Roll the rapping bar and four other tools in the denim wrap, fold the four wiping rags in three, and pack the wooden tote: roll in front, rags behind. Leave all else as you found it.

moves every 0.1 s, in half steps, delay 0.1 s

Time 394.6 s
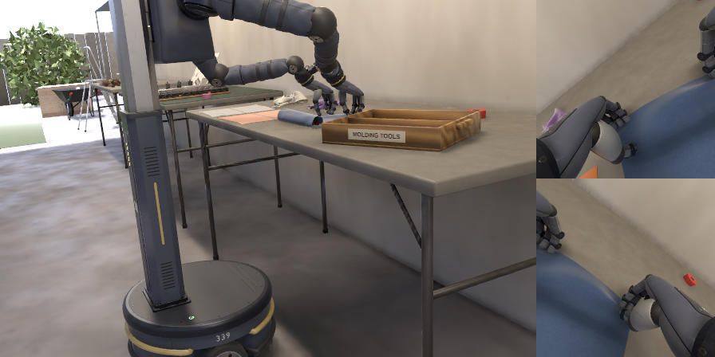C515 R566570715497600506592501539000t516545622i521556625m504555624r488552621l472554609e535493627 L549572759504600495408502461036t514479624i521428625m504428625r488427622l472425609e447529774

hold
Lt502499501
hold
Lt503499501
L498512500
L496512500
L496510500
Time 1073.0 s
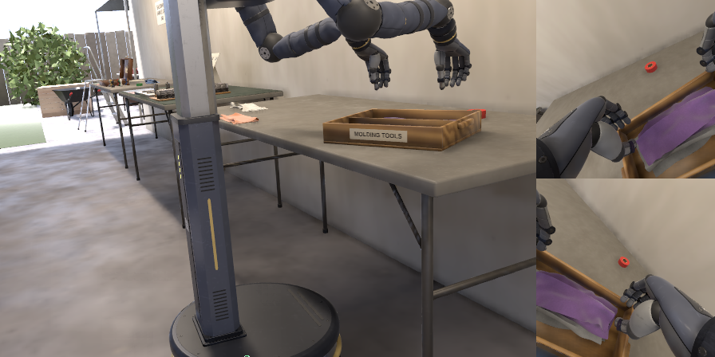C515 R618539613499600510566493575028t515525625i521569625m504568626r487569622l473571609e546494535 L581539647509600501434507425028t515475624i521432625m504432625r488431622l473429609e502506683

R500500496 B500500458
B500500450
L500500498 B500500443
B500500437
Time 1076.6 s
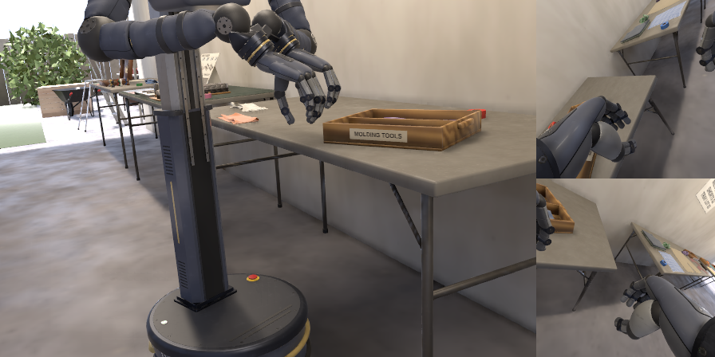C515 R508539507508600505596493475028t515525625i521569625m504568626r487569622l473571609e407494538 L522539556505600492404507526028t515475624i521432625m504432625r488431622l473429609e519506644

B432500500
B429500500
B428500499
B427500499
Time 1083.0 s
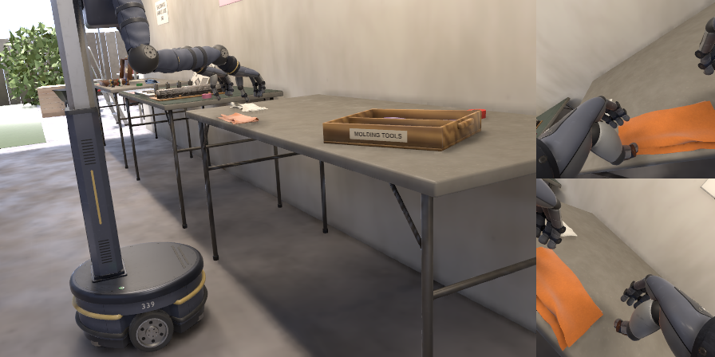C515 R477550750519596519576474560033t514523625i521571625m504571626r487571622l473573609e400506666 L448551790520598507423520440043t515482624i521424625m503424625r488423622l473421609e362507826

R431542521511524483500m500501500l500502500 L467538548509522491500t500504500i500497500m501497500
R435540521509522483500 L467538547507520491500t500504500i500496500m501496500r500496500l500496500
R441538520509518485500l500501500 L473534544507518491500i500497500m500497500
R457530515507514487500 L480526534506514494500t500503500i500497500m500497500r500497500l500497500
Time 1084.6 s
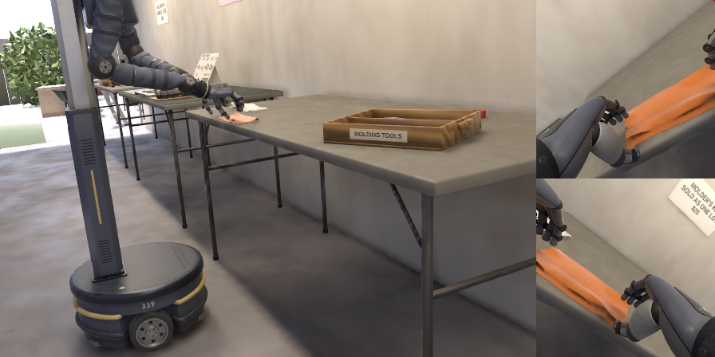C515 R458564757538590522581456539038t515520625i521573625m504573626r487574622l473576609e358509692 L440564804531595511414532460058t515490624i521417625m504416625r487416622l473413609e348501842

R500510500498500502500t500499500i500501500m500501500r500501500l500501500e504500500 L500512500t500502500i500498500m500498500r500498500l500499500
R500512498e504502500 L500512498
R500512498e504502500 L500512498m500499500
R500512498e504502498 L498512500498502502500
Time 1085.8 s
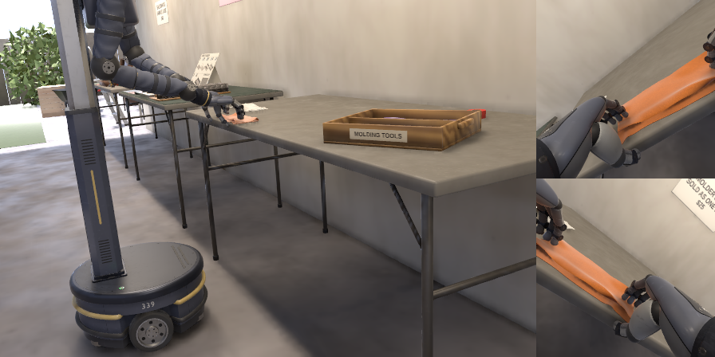C515 R458572756536591521582458539041t515519625i521575625m504575626r487575622l473577609e361510692 L440572803529595510414531460062t515492624i521415625m504414625r487414622l473411609e349502840

R500510500 L500510500
R500510500 L500508500
R500506500e502500502 L500506500
Re502500500
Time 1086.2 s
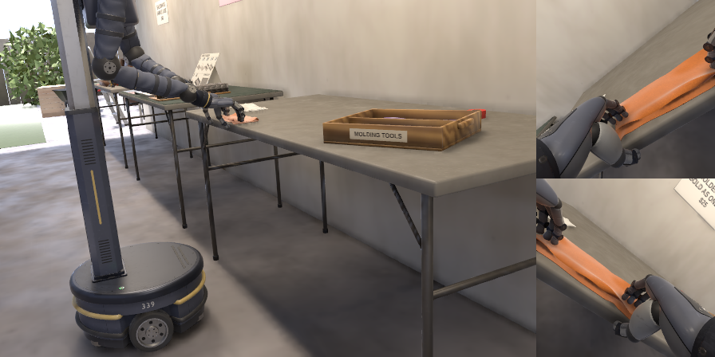C515 R458574756536591521582459539041t515519625i521575625m504575626r487575622l473577609e362510693 L440574804529595510414531460062t515492624i521415625m504414625r487414622l473411609e349503839

R498502500
hold
Rm500500499
Rm500499499
R502502500 L498502502500498502500
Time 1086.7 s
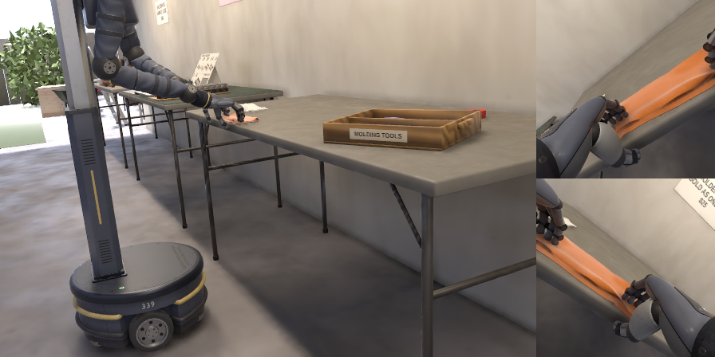C515 R458574756536591521582459539041t515519625i521575625m504575625r487575622l473577609e362510693 L440574804529595510414531460062t515492624i521415625m504414625r487414622l473411609e349503839

R502502502500502500500
R502502502 L500502500
L500504500m500501500
R502502500 L500504502
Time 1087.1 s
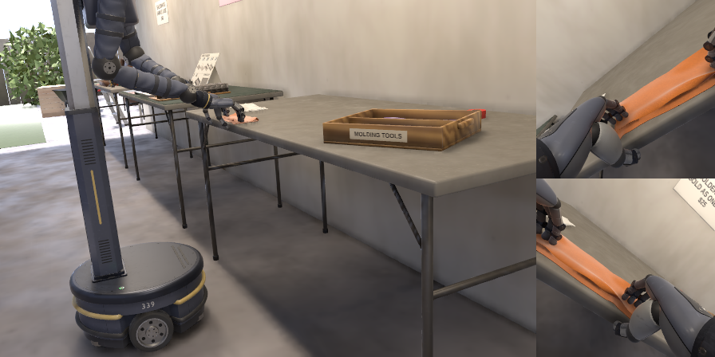C515 R458574756536591520583459538041t515519625i521575625m504575625r487575622l473577609e361510694 L440574804529595510414530459062t515492624i521415625m504414625r487414622l473411609e349503839

Rm500500501
hold
Rt500501500i500499500m500499501r500499500l500499500 Lt500498500i500502500m499503500r500502500l500502500
R500504500500500498500 L498504500500500500500t500496500m500501500r500506500l500506500
R498504498502500498500t500502500i500498500m500498500r500498500l500498500 L496504498500500498500t500498500r500501500l499502500
R496504498502500498500t500505499i500498500m500499500r500494500l500495500 L494504498502500496500t500498500i500501500r500504500l499504500
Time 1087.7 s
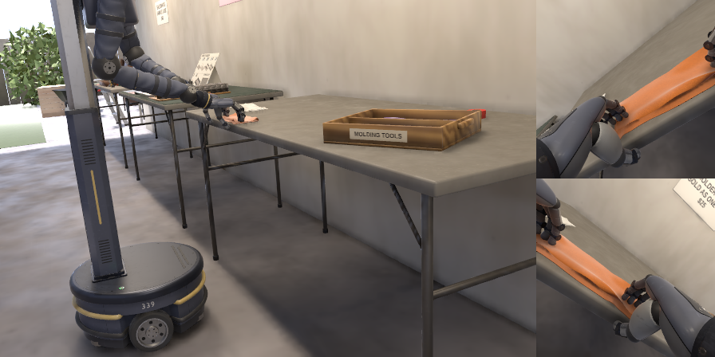C515 R458574756537591520582458538040t515519625i521574625m504574625r487575622l473576609e361510695 L440574804529595510414531459060t515490624i521416625m504414625r487416622l473414610e349503839

R496504498502500496500t500502500m500498500r500498500l500499500 L494504498502500496500t501493500i500504500m500503500r500503500l500503500
R496504498502500496500t500504500i500498500m500498500r500495500l500496500 L494502496502500496500t500497500m500505500r500503500l500502500
R498504498504500496500t500500501r500500499l499500500 L494502496502500496500t500496500i500505500r500503500l500502500
R496504498504500496500t500502500m500499500r500497499l500496500 L494502496504500496500m500505500
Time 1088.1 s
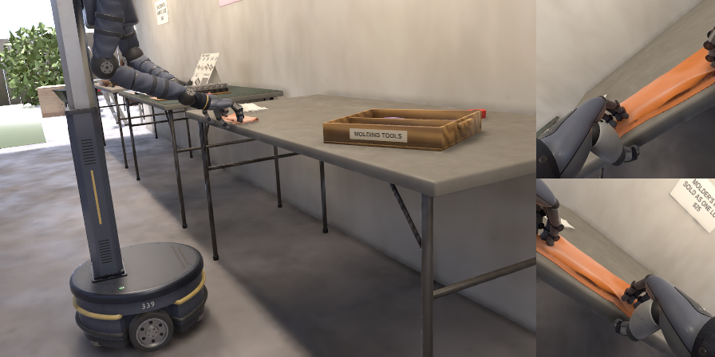C515 R458574756540589522581455538036t515523624i521572625m504575625r487571622l473573609e359509697 L439575803532594511415534460053t515485624i521419625m504415625r487420622l473419610e348503838

R496504496502500494500t500507498i500495499m500497499r500497500l500497500 L496502496504500494500t500497500i500505500m500505500r500503500l500503500
R496506496502500494500t500501500i501498500m500495500r500500501l501500500 L494502496502500494500l500503500
R496506498502500494500t500504499i500498500m500499500r500498500l500499500 L494502496502500494500t500496500i500505500m500505500r500504500l500504500
R500500500500500500500t501507498i500496499m500498499 L500500500500500500500
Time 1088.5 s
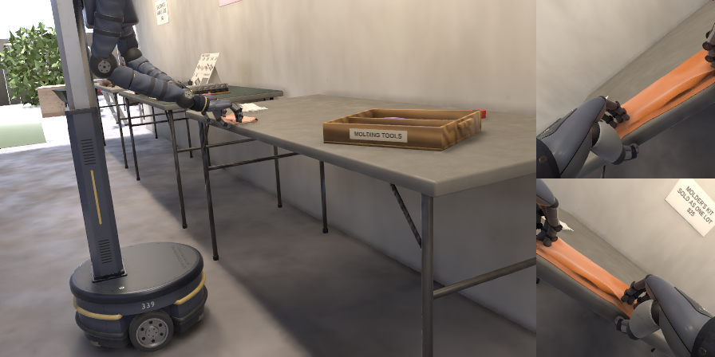C515 R458575756543587524579451537029t515527624i521570625m504573625r487569622l473570609e357508700 L438575803536592513416538461047t515483624i521423625m504419625r487423622l473421610e347504837

R500502500t501514497i500493499m500496499r500497500l500498500 Lm500505500
Rr500498500 L500502500m500505500
Rt500504499i500498499m500499500l500499500
Rt500503500i500498500m500499500r500498500l500498500 Lt500498500i500502500m500501500r500504500l500504500
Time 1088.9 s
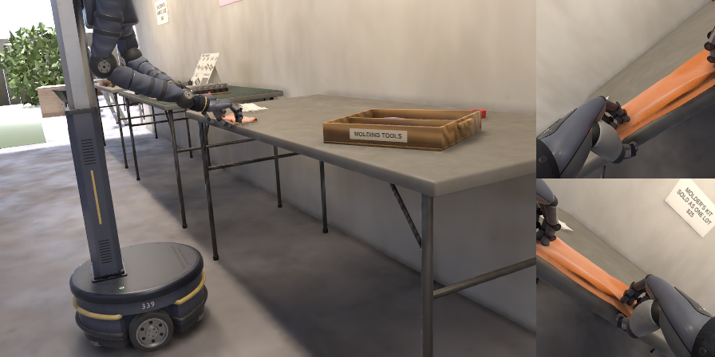C515 R458574755544587524578450537022t516532623i521566625m504571625r487567622l473569609e357508700 L438574803536592514416539461041t515480624i521426625m504422625r488426622l473424610e347504837

Rt499492502i500503501m500498501r500503500l500502500 Lt500492499i500505499m500502500
Rt499491502 Lt500490498i500506499
Rt499491501i500503501m500498501 Lt500502500i500499500m500504500r500497500l500497500
Rt500497500m500498500 Lt500506500m499504500
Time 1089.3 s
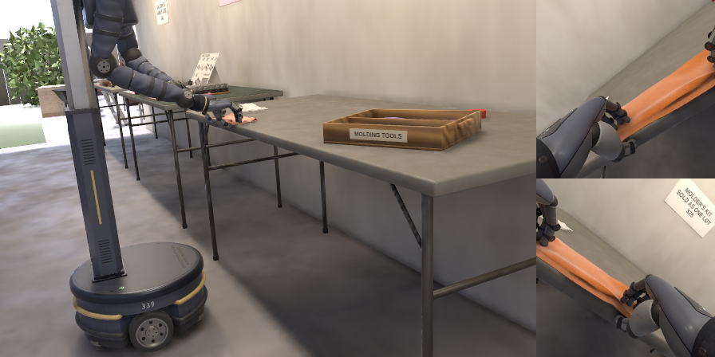C515 R458574755544587524578450537027t515527625i521568625m504570625r487568622l473570609e357508700 L438574803536592514417539461033t515475624i521429625m504423625r488430622l473428610e347504837

Rt500501500 Lt500507501i499497500m499505500
Ri500499500 Lt500503501
Lm500505500
Rm499498500 Lt500499500m500505500
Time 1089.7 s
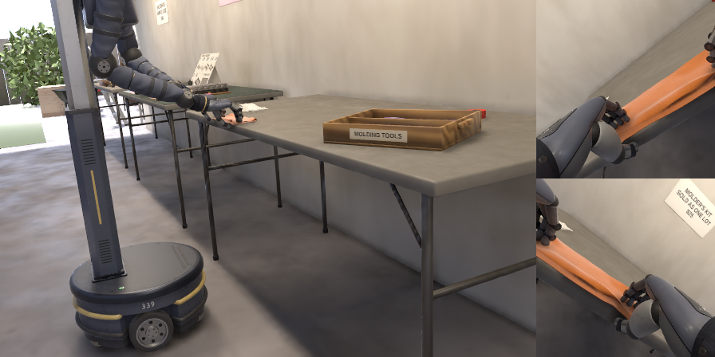C515 R458574755544587524578450537029t515525625i521569626m504569625r487569622l473571609e357508700 L438574803537592514417539461040t515481625i520426625m504425626r487426622l473424610e347504837

hold
Rm500497500 Li501501500m500505499
Rm500497500 Lm500505499
Rt500502500i500499500m500496500r500498500l500499500
R500504502500500504500m500496500
R500502504499500508500t500502499i500498499m500497499r500496500l500497500 Lm500505499
R504500502495500514500t500502499i500498499m500496499r500498500l500498500
R504500502493500519500t500502500i500497500m500495500r500498500l500498500e538512443
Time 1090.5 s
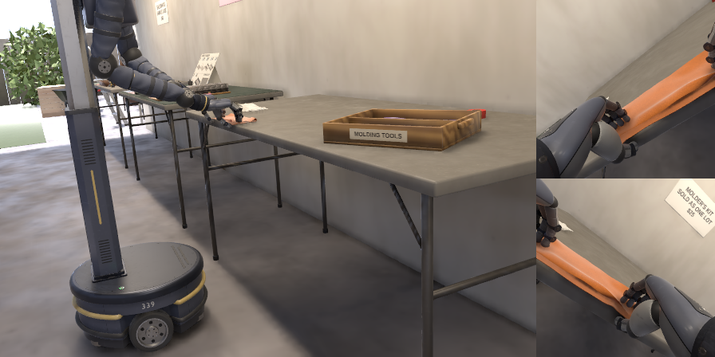C515 R458574756542587523579452537026t515527625i521567626m504568626r487567622l473569609e358508699 L438574803537592514417539461038t515480624i521427625m504427625r487426622l473424610e347504837

R504498502491500521500t500505499i500497500m500498500r500495500l500495500
R504498500490502523500t501509498i500496499e558510442
R506500502490500525500t500508498i500496499m501498499r500495500l500495500
R506498504490500523500t500508498 Lm501503500
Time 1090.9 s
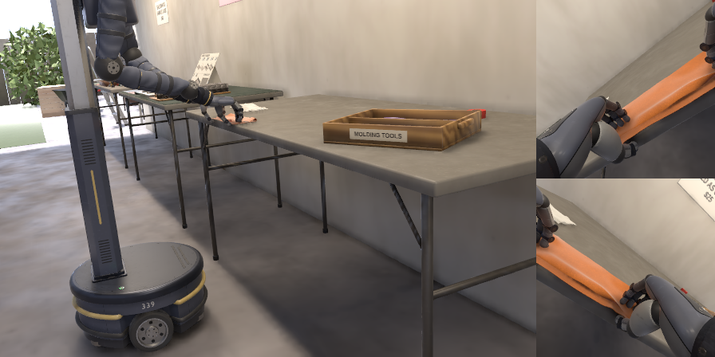C515 R458573756530594518585465539020t515530624i521563625m504566625r487562622l473564609e367511687 L438574803537592514417539461038t515480624i521427625m504427625r487426622l473424610e347504837

R506498504490500523500t500506499i500499500e555504478
R506500506491500521500m500498500e561502478
R508500503493498519500
R508500501493500517500t501505499i500499500m500498500l500499500e551498486
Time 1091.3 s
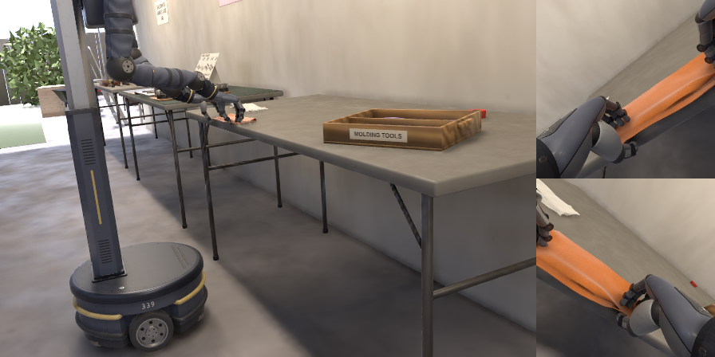C515 R459572756515598511589481541014t515533623i521561625m504564624r487560622l473562609e379512681 L438574803537592514417539461038t515480624i521427625m505427625r487426622l473424610e347504837

R506502504495500512500t501505498i500498499r500499500
R506502504497500508500t501507498i500497499m500498500l500499500 Lm500502500
Rt501509497i500497499l500499500
Rt501510497i500497500m500498500
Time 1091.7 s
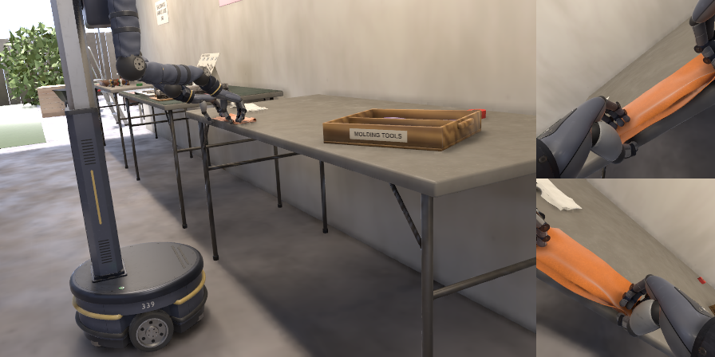C515 R459572757507600507590491542012t515533623i521559624m504562624r487559622l473561609e386511680 L438574803537592514417539461038t515480624i521427625m505427625r487426622l473424610e347504837

Rt500505499i500499500 Lm499502500
R500502500t500504499i500498500r500499500l500499500
Rt500505499i500497499m500498500
Rt500506498i500496499r500498500l500499500
Rt500507498m500497500l500499500 Lm500501501
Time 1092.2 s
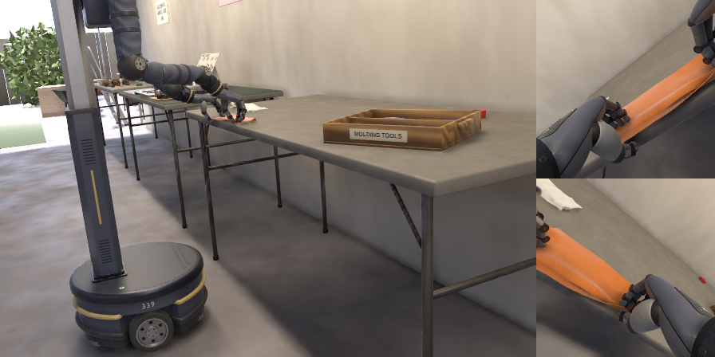C515 R460572757506600507590491542002t516542622i521557624m504561624r487557622l473559609e386511680 L438574803537592514417539461038t515480624i521427625m504427625r487426622l473424610e347504837

Rt500508497i499495498l500499500
Rm500497499r500499500l500499500
Rm500497499l500499500
Rt501508497i500495499
Lm501501500
hold
Rt501509497i500494498m500497499r500499500l500499500
hold
Rm500497500
Rm500497500r500499500l500499500
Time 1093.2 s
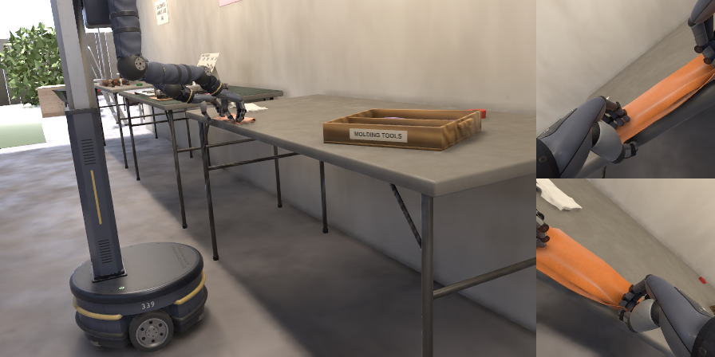C515 R459572757506600507590491542000t516542622i521556624m504558624r487555622l473557609e386511680 L438574803537592514417539461038t515480624i521427625m504427625r487426622l473424610e347504837

hold
Rt501510496 L498506500500500500500
Ri499493498 L496506498500500498500t500498500i500501500m500502500r500501500l500502500
L494506498502500496500t500495499m500501500r500506500l500506500
Rr500499500 L494506496502500494500t500498500i500501500m500503500r500503500l500501500
Rm500497499l500499500 L494506496502500494500t500496500i500501500m500502500r500504500l500504500
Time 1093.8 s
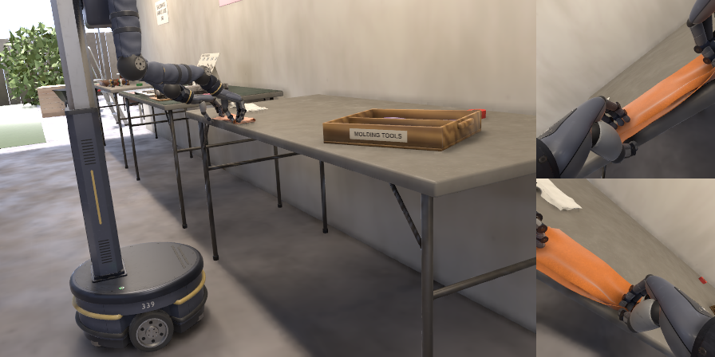C515 R460572757506600507590491542000t516542622i520556625m504557624r487554622l473556609e386511680 L437574803539591515418541461036t515478624i521428625m504426625r487428622l473426610e346504837

L494504496502500496500t500499500i500502500m500503499r500500499l500500499
L496504496502500496500t500498500i500501500m500502499r500502500l500503500
L496504498502500496500t500493499i499504500m500504499r500502500l500502500
L498502500500500500500t500501500i500499500m500502500r500501500l500501500
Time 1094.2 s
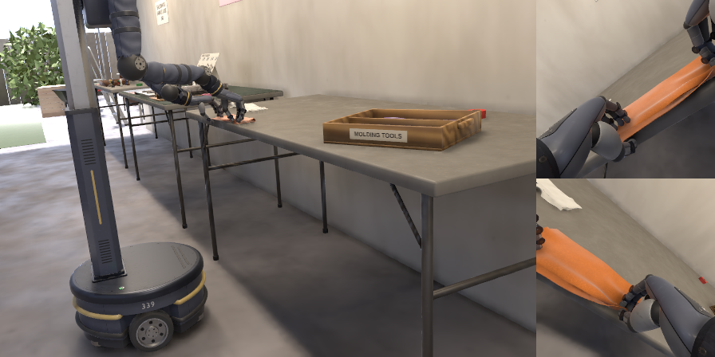C515 R460572757506600507590491542000t516542622i520556625m504557624r487554622l473555609e386511680 L437574802543589516419545462032t515475624i521429625m504427625r488431621l473429609e345505835

L500500500496500506500t500496499i500502500r500501500l500501500
L504498502495500512500t500502500i500502500
L506496502493500517500t500499500i500504500m500505500r500501500l500501500
L506494504491500519500
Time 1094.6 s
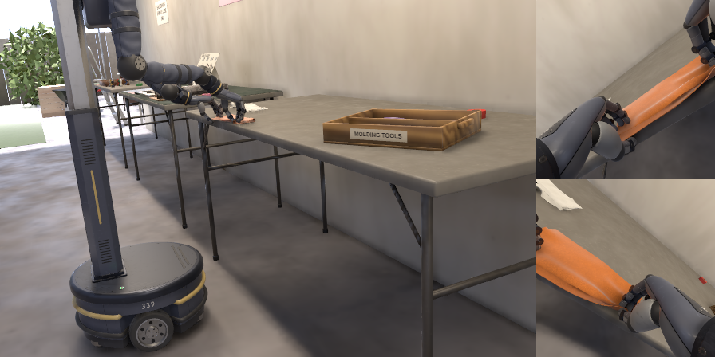C515 R460572757506600507590491542000t516542622i520556625m504557624r487554622l473555609e386511680 L436574802540591515418542461028t515472623i521431625m504427625r488433622l473431609e345504836

L504494504489500521500t500498501i500504500m500505500r500502500l500502500
L504496504489500521500m500505500
L504498504489500521500t500497500i500503500m500505500r500503500l500503500
L504498502491500521500m500505500
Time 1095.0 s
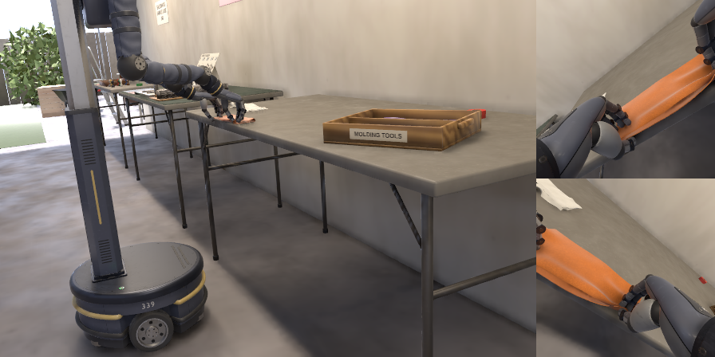C515 R460572757506600507590491542000t516542622i520556625m504557624r487554622l473555609e386511680 L437573803527596509413528459023t515471624i521435625m504431625r488434622l473432609e347503839

L506500502491500519500m500501500r500504500l500504500
L506502504491500517500t500492498i500504499m500502499e523492514
L506500504493500515500t501486496i500507498m500503499r500503500l500503500
L506502504495500510500t501485495i500507498m500503499
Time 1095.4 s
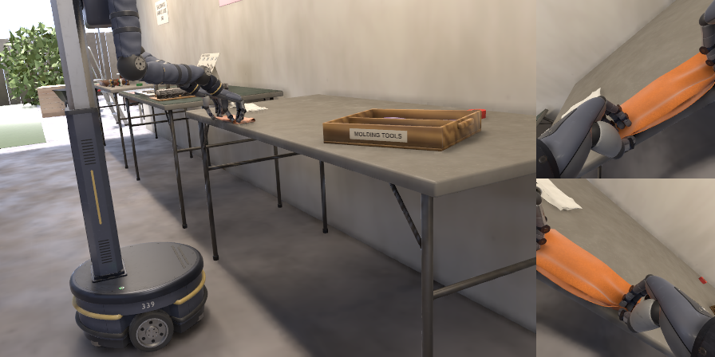C515 R460572757506600507590491542000t516542622i520556625m504557624r487554622l473555609e386511680 L438572803514599503410514458017t515468624i521438625m504434625r488438622l473436609e351501842

L506502504496500506500t501489497
L504502504t500493498i499504499m500503500r500501500l500501500
L504502504
Li500505499r500502500l500502500
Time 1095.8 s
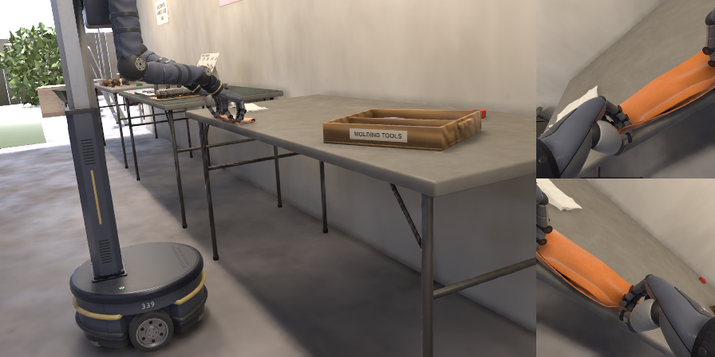C515 R460572757506600507590491542000t516542622i520556625m504557624r487554622l473555609e386512680 L439572803509600500410508458003t516457621i521442624m504437624r488440622l473438609e353500843

Lt501494498i500506499m500502500r500502500
Lt501493498i500506498r500502500l500502500
Lm500502500r500502500
Li500506498l500502500
Lt501492497i500507498m500502500
hold
